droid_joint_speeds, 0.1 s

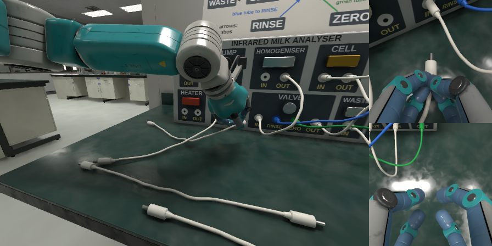R joints 80 102 -58 130 -95 70 9, 448 -368 230, 57 0 -82, -57 -71 -40, 22, tips 0 -18 123, 18 0 123, 0 18 123, -18 0 123. L joints 78 37 -74 103 -141 62 20, 562 21 73, 64 -34 -69, 10 -85 51, 0, tips 0 3 122, 6 0 124, 0 -9 123, -10 0 122. Torso joints 341. Base. Head 19 19. Camera 166 30 193, 89 31 -33, 32 -95 0

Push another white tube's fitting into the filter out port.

[0.00, 0.00, 0.00, 0.00, 0.00, 0.00, 0.00, 0.82, 0.000, 0.000, 0.000, 0.000, 0.000, 0.000, 0.000, 0.000, 0.000, 0.000, 0.000, 0.000, -0.01, -0.24, 0.03, -0.18, -0.30, 0.45, 0.50, 1.00, 0.000, 0.000, 0.000, 0.000, 0.000, 0.000, 0.000, 0.000, 0.000, 0.000, 0.000, 0.000, 0.000, 0.000, 0.000, 0.00, 0.00, 0.00]
